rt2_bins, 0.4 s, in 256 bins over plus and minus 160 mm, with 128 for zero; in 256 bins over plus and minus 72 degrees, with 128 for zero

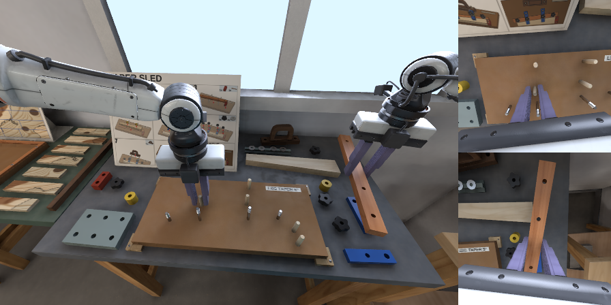R 481 -337 81, 0 -1 -100, -24 -97 1, 31. L 399 85 50, 0 0 -100, 5 -100 0, 18. Base. Camera 153 3 440, 74 3 -67, 3 -100 0

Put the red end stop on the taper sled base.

0 104 198 135 128 127 96 254 128 128 137 128 128 128 220 128 128 128
